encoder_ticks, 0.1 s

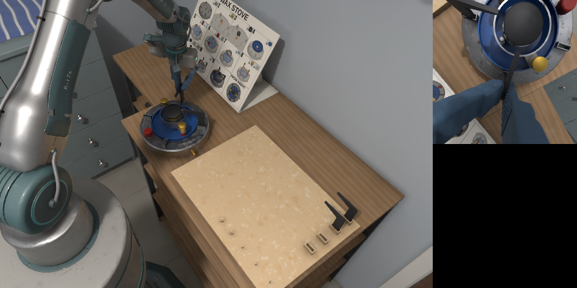R joints -24 45 94 0 41 -9, 571 244 121, -1 0 -100, -55 84 1, 4. Torso joints 247. Camera 70 -460 893, 43 45 -78, 72 -69 -1
1773,2565,3115,2052,2516,1943,4,247

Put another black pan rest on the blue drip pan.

1772,2569,3117,2051,2510,1945,0,247
